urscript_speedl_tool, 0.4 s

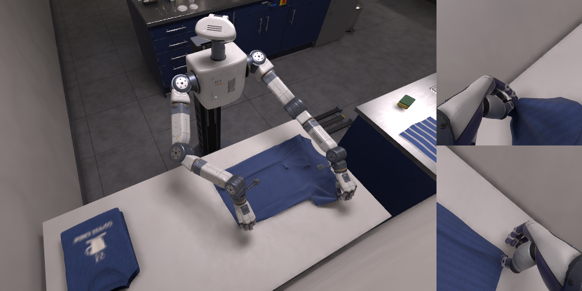R 133 1111 368, 0 100 1, 46 0 -89, 30, tips 16 25 124, 21 69 125, 4 70 125, -12 70 122, -28 72 109. L 615 1115 484, 10 95 -29, -31 31 90, 0, tips 17 -47 122, 29 -54 125, 3 -54 125, -13 -49 122, -28 -51 109. Base. Camera 1183, 0 81 59, 100 0 0

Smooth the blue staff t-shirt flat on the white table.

speedl(in_tool([-0.012, 0.033, 0.072, 0.00, -0.03, 0.00]), a=5) # right
rq_move(190) # right
set_thumb([-0.001, 0.005, 0.001]) # right
set_index([0.000, -0.007, -0.001]) # right
set_middle([0.000, -0.003, -0.001]) # right
set_ring([0.000, 0.000, 0.000]) # right
set_little([0.000, 0.000, 0.000]) # right
speedl(in_tool([0.000, 0.000, 0.000, 0.00, 0.00, 0.00]), a=5) # left
rq_move(255) # left
set_thumb([0.000, 0.000, 0.000]) # left
set_index([0.000, 0.000, 0.000]) # left
set_middle([0.000, 0.000, 0.000]) # left
set_ring([0.000, 0.000, 0.000]) # left
set_little([0.000, 0.000, 0.000]) # left
set_base([0.000, 0.000, 0.000])
